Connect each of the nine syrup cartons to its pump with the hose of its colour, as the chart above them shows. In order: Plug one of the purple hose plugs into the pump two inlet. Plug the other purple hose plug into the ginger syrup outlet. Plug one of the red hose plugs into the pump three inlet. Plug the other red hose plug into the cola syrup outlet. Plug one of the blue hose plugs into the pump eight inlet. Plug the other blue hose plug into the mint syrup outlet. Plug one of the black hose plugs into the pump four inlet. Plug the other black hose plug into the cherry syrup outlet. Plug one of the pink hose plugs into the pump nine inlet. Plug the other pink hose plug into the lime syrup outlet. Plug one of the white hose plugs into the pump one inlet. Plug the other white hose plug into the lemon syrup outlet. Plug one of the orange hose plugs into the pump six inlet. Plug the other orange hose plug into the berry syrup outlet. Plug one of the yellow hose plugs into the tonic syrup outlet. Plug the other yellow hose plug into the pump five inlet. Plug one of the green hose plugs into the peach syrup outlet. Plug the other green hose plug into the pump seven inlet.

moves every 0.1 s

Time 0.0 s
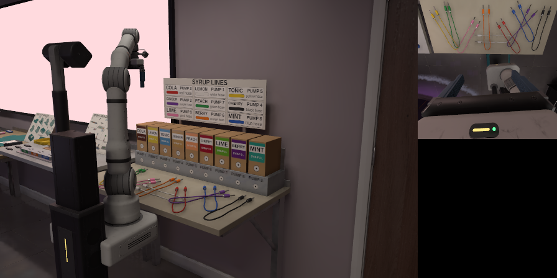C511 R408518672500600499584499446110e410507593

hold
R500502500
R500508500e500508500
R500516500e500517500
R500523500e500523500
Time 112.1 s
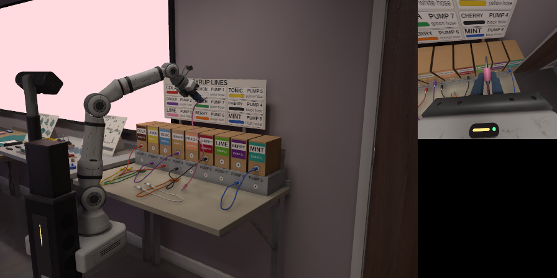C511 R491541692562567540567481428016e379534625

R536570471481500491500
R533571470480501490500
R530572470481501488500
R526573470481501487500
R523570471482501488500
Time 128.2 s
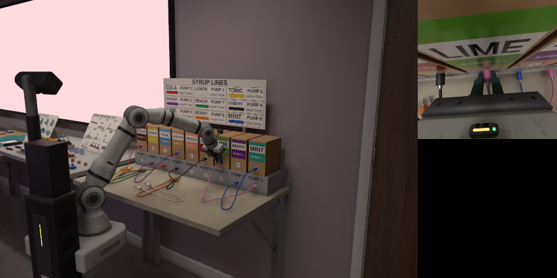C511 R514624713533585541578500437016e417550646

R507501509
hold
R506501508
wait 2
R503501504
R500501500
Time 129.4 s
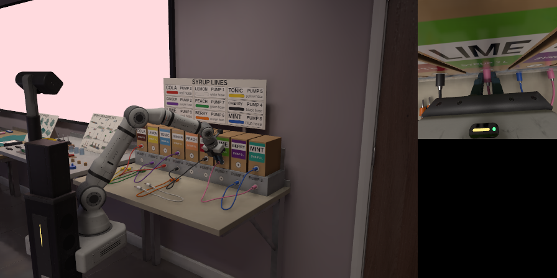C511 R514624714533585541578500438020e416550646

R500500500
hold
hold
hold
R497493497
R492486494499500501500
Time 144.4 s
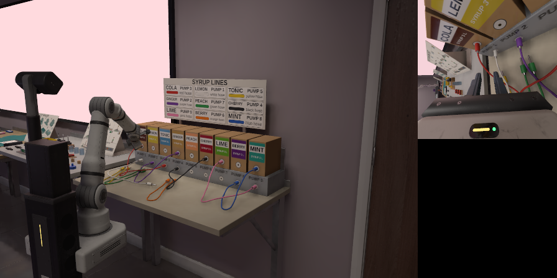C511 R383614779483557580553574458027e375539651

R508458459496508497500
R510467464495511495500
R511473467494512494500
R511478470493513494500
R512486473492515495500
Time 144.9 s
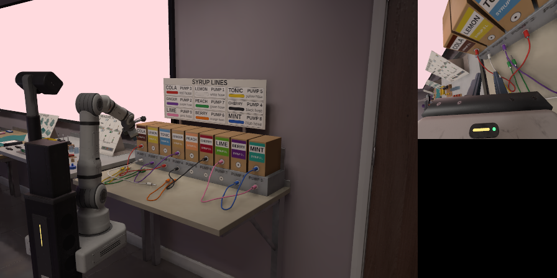C511 R388597760502565576550566443027e370534628

R513492476492516494500
R512494476492517494500
R514500471489521493500
R517508466485526493500
R519518464482530493500
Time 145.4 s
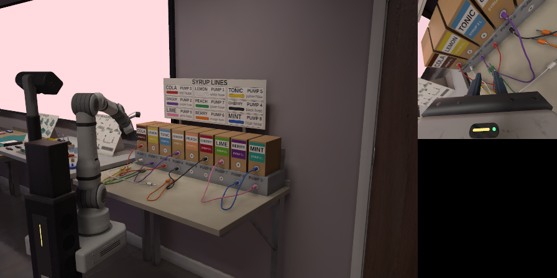C511 R395596745533575557532548418027e368533621

R518526464481531495500
R517537465481531497500
R516546465480530499500
R514556466480529501500
R513563469482528503500
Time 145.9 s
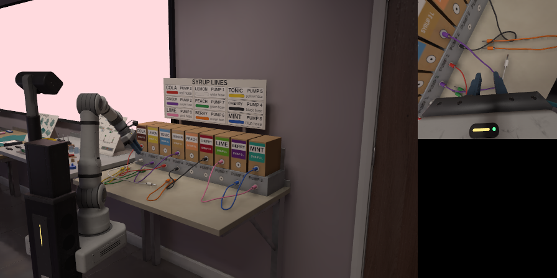C511 R403615727554584506485517403027e369535636

R512564473485524504500
R512559479489517503500
R510545485494510502500
R507529491497504501500
R504514496
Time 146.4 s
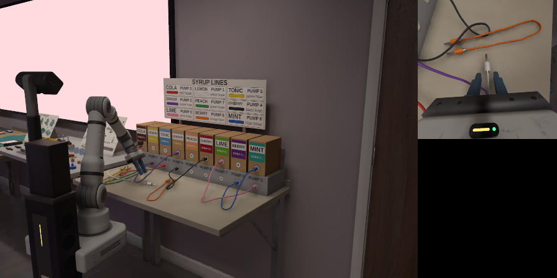C511 R409641717548585478458500409027e372540654

hold
hold
hold
R502503500
R504508499
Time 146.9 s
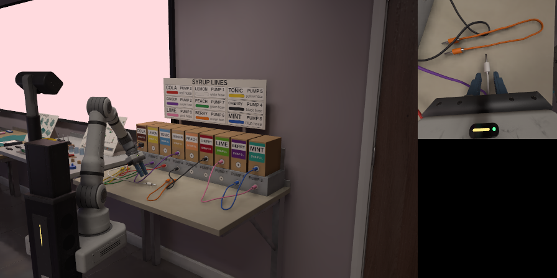C511 R410643717548585478459500409027e372540655

R507515498501500501500
R509521497
R512524495
R512523495
R509517496
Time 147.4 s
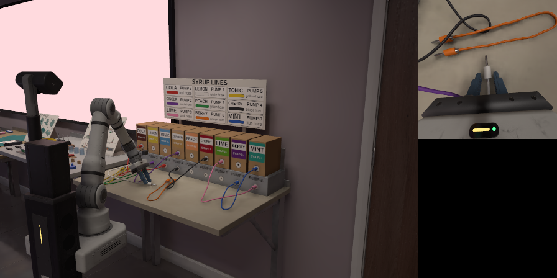C511 R415654715547585478459500409027e375542659

R506510497
hold
R501502499
R501502499500499499473
hold
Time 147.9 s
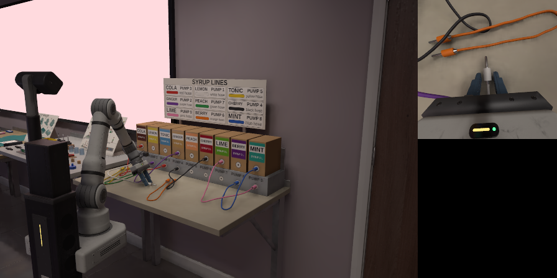C511 R415655715548585479459500409027e376542660

hold
hold
hold
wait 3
R501495502
R500485503
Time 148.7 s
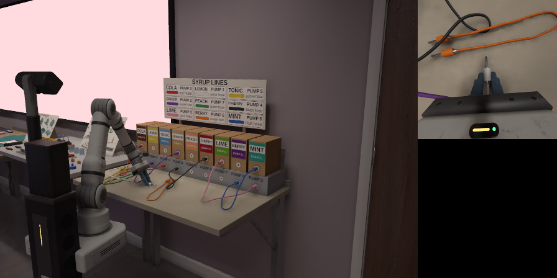C511 R416655715548585479459500409016e375542660

R497467505
R493452509500498500500
R491443517500491500500
R490442526500484500500
R487448534500476500500
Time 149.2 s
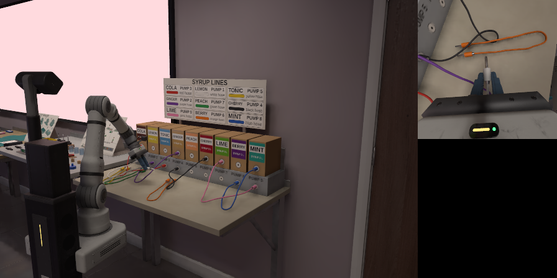C511 R412631722550585485471501404016e372538649

R484457540500471500500
R482468544500468499500
R482476546500467499500
R482485547500466500500
R481491548501466500500
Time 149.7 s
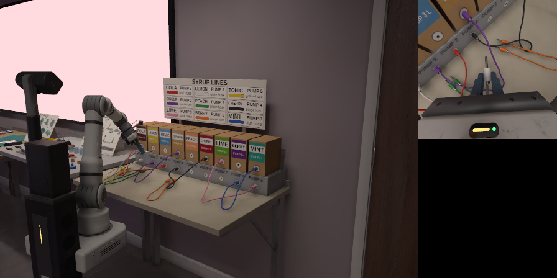C511 R404615744551585513526500403016e370538648

R481497550501467500500
R482503553501467500500
R486510558501469500500
R491516562501472500500
R500519559500481500500
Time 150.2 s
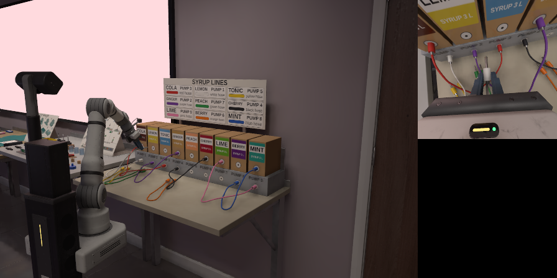C511 R395618772536585538573500432016e370543661

R509520552501490500500
R512515537
R511510522
R507503509
hold
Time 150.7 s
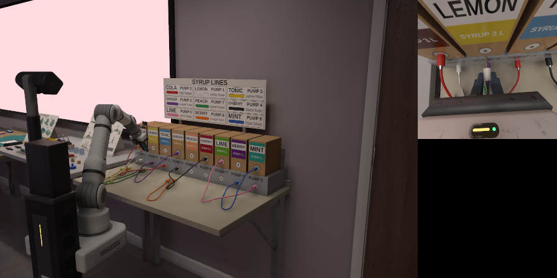C511 R400624789533585542579500438016e373551675

R501500500
hold
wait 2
R500500500
R502499502499499501500
R503499504
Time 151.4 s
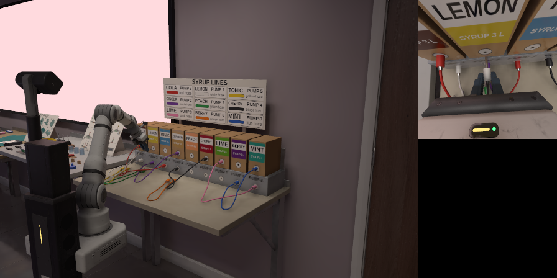C511 R400624790532585542579500439016e373551676

R504499505500499500500
R504500505
R504500504
R504500504
R504499505
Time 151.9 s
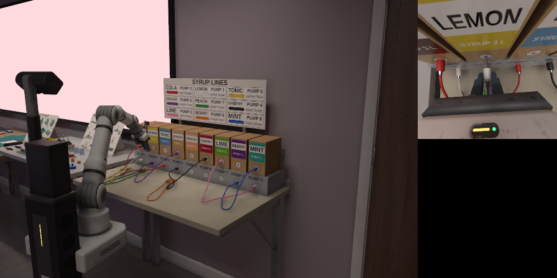C511 R402624792532585542580500439016e374553678

R505500505
R504500505
R504500504
R505500505
R505500506
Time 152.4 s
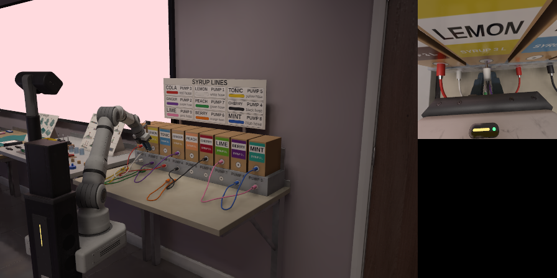C511 R404624794531585542580500440016e375554680

R506500507
R505500506
R506500507
R507500508
R508501510
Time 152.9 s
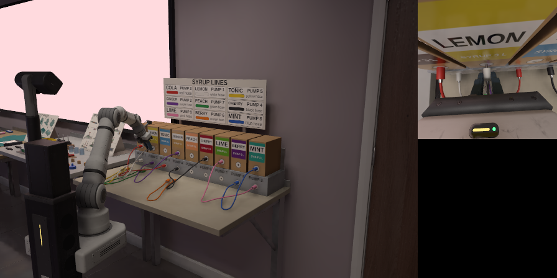C511 R405624796531586541580500439016e376556682

R508501510501500500500
R506501507
R505501506
hold
hold
R502501501
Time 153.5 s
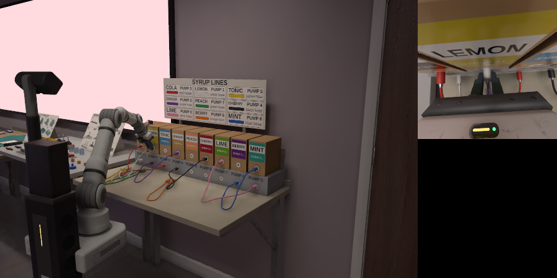C511 R406624798531586541579501439016e377557684

R500501499
hold
hold
R500500499500500500510
hold
hold
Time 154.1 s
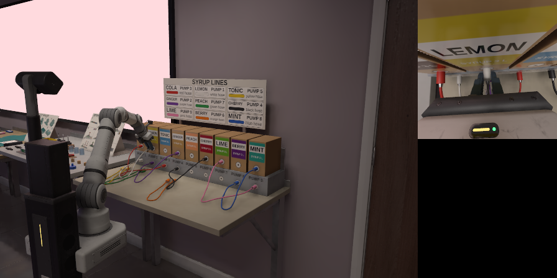C511 R406624798531585542580501439019e376556683

hold
hold
hold
R498493497499500500500
R497485491499500501500
R498474478
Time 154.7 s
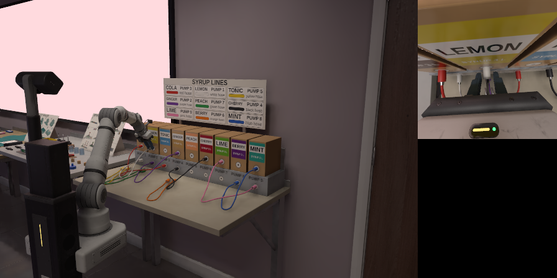C511 R406621796531586541580501439026e376555681

R502468463500499500500
R509473449500496500500
R517485440500494500500
R523498436500493500500
R526506437500492500500
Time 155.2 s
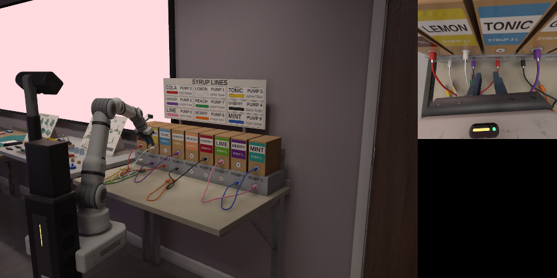C511 R411611770527585544584501446026e376541656

R527512438499491500500
R528517439499491499500
R528521440500491499500
R527524442500491500500
R528529445500491500500
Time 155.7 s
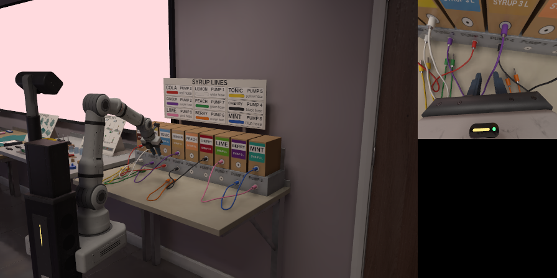C511 R425621739520585549592501460026e376535634

R527534449499491499500
R525540458499491499500
R521542469500493499500
R515536485500496499500
R508524497
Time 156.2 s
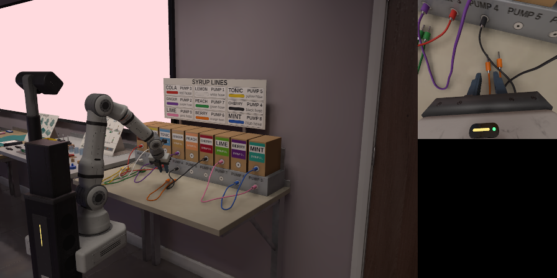C511 R436639720514585551596501472026e380535633

R503512502499499500500
hold
hold
hold
R500504502
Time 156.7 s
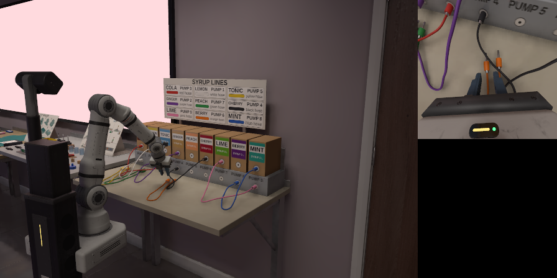C511 R437643721514585551596501473026e382536635

R500508505
R501515509499500500500
R502520512499501499500
R503524513
R503523513
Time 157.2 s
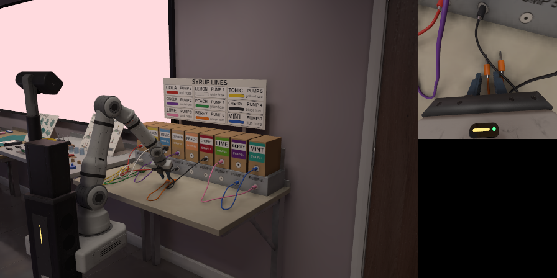C511 R438651725515586550596500472026e387538642

R503517510
R502511507
R501505503500500500500
hold
R501502501500500501473
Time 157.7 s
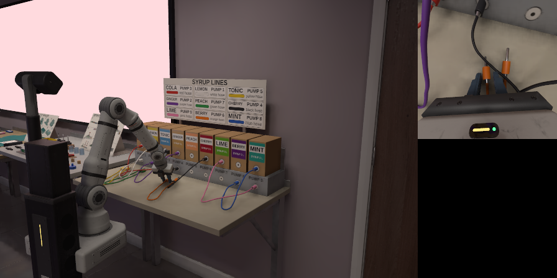C511 R439655728515586550596499472026e390540647

hold
hold
hold
hold
hold
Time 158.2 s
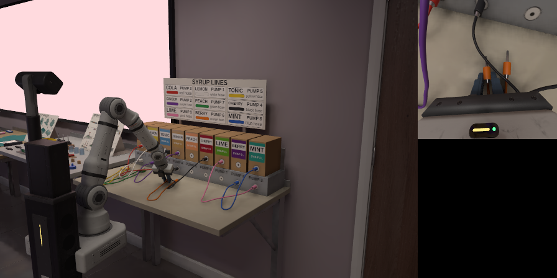C511 R439655728515585550596500472016e390540647

hold
hold
R498496498499500500500
R497486494
R495465487499500500500
R494446481499501501500
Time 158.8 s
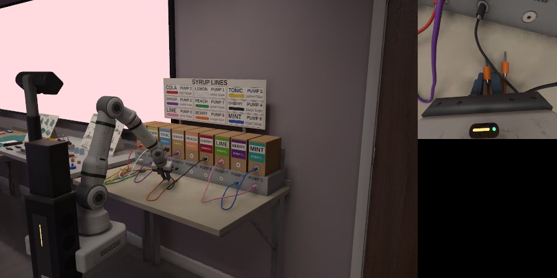C511 R438649726514586549596500472016e386538642

R495430481500503500500
R497422485502505499500
R499417490504507498500
R500416493506508498500
R500416495507508497500
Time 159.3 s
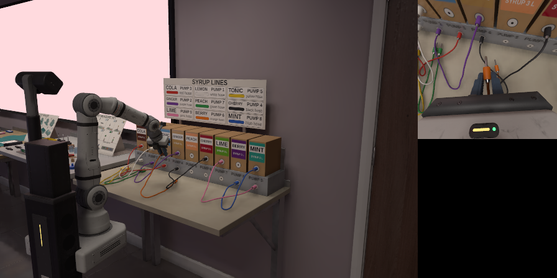C511 R437610719521583552593500463016e369533620

R501416496507507497500
R502416498507507497500
R505416499507507497500
R507417501507507497500
R509417503506507497500
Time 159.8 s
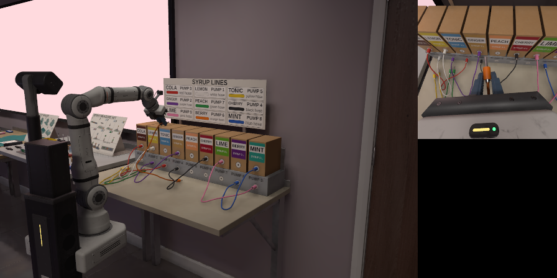C511 R438567718532575558587500451016e362534612

R511418505506506496500
R512418506505506496500
R513418503505506496500
R516421498505506497500
R527434481505505497500
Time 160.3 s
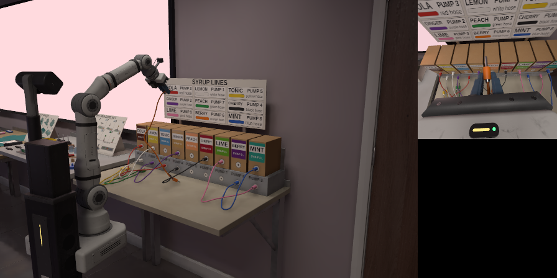C511 R445524719543567560581500442016e370533622

R538450462503504498500
R545471445
R547490437499501500500
R547505433498501500500
R545517435498501501500
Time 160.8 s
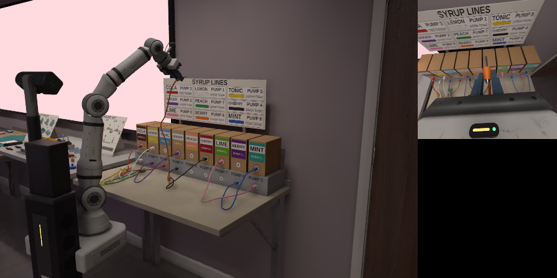C511 R466511692546566560579500439016e378534624

R535539446497500502500
R523561458496500502500
R512575470496501502500
R505581479497501503500
R503584488498500506500
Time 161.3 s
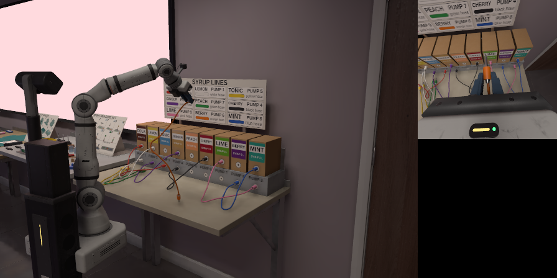C511 R477541672544570557579500439016e367533619

R502584496500500508500
R501582508504500512500
R499580518508500515500
R499579525510499517500
R499578527511499518500
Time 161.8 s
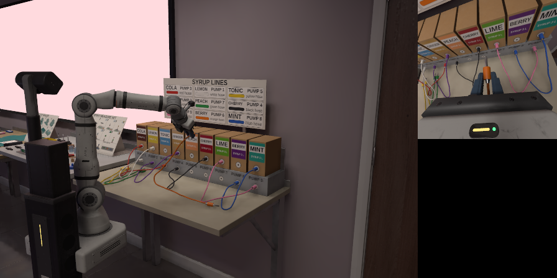C511 R477583677528572564577523440016e370533620

R499576529512499518500
R500575531512499518500
R502574534512499517500
R504572538511500517500
R508568544510500515500
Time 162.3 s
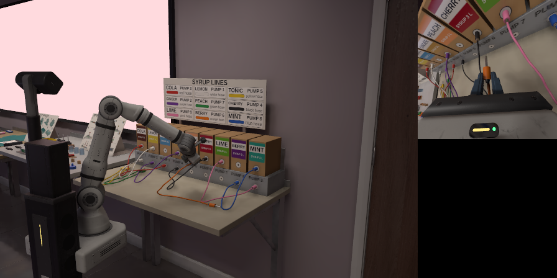C511 R477622694505562578564557450016e397538627

R510563549509500512500
R513553553506500506500
R512542552
R509528542500500499500
R507516528499500498500
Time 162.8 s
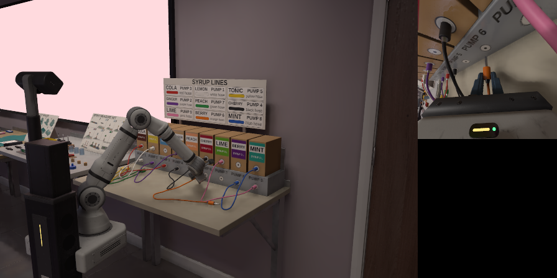C511 R482647718499556583558568455016e421551642

R504505513
hold
hold
hold
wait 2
R501499501
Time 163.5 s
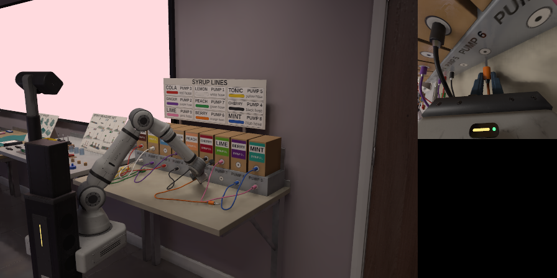C511 R483649722499557582559567454016e422553644

R503498502
R504497503
R504497503500501500500
R504498504
R504499505
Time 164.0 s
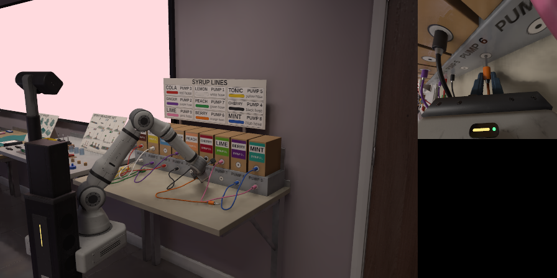C511 R485648723500557582558567454016e422553645

R504500505
R503500505
R504499505500500500500
R504499505
R504499504
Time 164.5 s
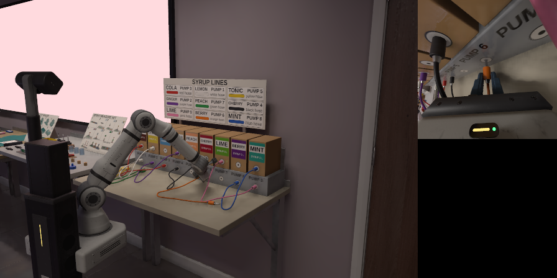C511 R487648726499557582558567454016e424555646

R504499505
R505499506
R505499507
R504499505
R505500507
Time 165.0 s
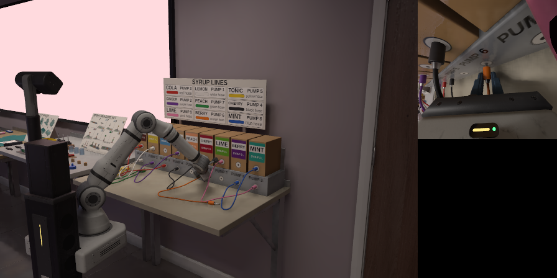C511 R488648727499558582558567453016e425556647

R506500508
R507500509500500500500
R507500509
R505500507
hold
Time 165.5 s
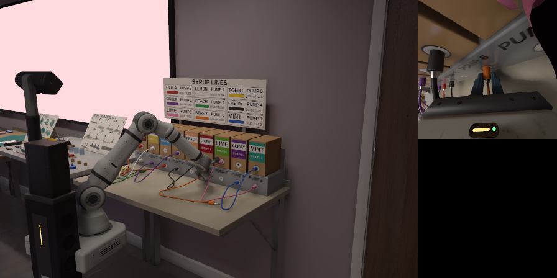C511 R490648729498558581558567454016e426557648

hold
R502500502
R500500500
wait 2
R500500500500500500510
hold
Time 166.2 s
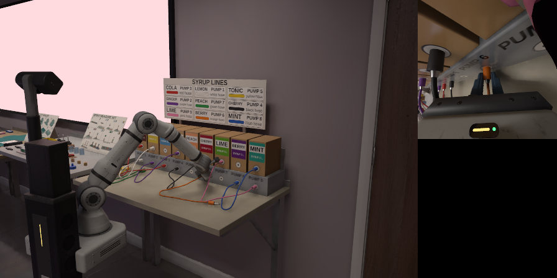C511 R490648729499558582558567454016e426557648

hold
hold
hold
hold
R498496493
R497490485499499501500
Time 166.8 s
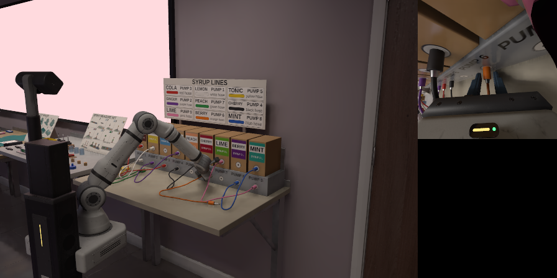C511 R490648729499558582558567454026e425556648

R495479472
R493470462
R491460455
R491454453
R492450454
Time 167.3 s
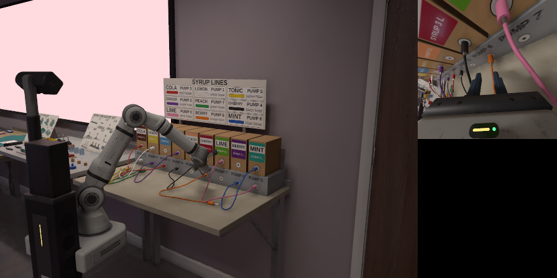C511 R486631709498558581558567453026e414546635

R493448456
R495446458499501499500
R497446459498503498500
R499447458496508497500
R502451456493514495500
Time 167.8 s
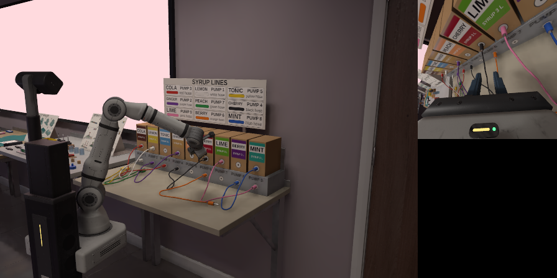C511 R484604687504560580557564448026e396537624

R505463458489521493500
R507478461486525492500
R509495465484528493500
R509508468483529495500
R509520471482529496500
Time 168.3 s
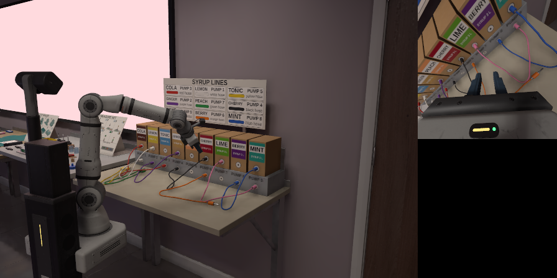C511 R487596668541574553533542415026e374534620

R508529472482528498500
R507537474483527500500
R507543476484527501500
R508552478484526502500
R508561479485526503500
